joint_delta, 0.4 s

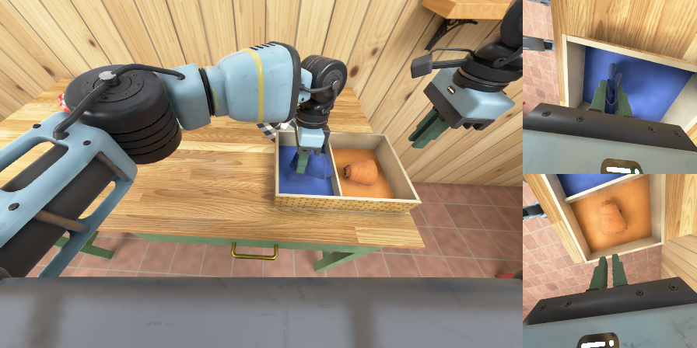R joints 130 62 -83 108 -81 103 -37, 477 -333 982, 0 0 -100, 99 -11 0, 10. L joints 124 -10 -96 59 -72 92 153, 487 -103 876, -24 3 -97, 97 -8 -24, 14. Torso joints 353. Base. Head 0 55. Camera 205 0 1242, 57 0 -82, 0 -100 0

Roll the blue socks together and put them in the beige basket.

L491503484504470466498496 B500500500
